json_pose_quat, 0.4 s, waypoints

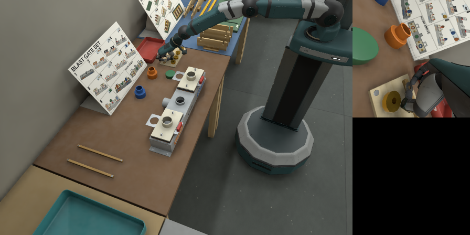R 291 -747 834, -18 -16 -97, 56 -83 3, 8, tips 18 30 106, 18 62 108, 7 44 67. Base. Camera 1316 -50 1801, -53 -34 -78, -49 87 -4
{"arm": {"position": [0.291, -0.747, 0.834], "rotation": [0.048, 0.949, 0.290, -0.111], "gripper": 0.008, "thumb": [0.018, 0.030, 0.106], "index": [0.018, 0.062, 0.108], "middle": [0.007, 0.044, 0.067]}, "base": [0.000, 0.000, 0.000]}

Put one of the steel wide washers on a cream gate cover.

{"arm": {"position": [0.291, -0.745, 0.853], "rotation": [0.046, 0.948, 0.294, -0.115], "gripper": 0.004, "thumb": [0.018, 0.031, 0.105], "index": [0.019, 0.058, 0.106], "middle": [0.007, 0.044, 0.066]}}
